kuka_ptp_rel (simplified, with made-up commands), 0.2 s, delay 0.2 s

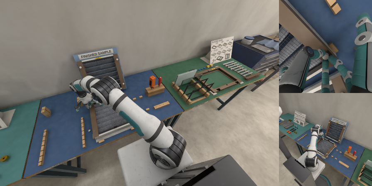R joints -31 60 62 0 57 36, 650 358 74, 0 0 -100, 100 -9 0, 14, tips 0 -15 145, 101 -33 138, 9 12 145, -9 12 145, -106 -35 135. Torso joints 753. Base. Camera 14 158 845, 59 -26 -77, -40 -92 0

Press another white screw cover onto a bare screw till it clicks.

PTP_REL {A1 0.00, A2 0.10, A3 0.20, A4 0.00, A5 -0.30, A6 0.00}
GRIP(12.2)
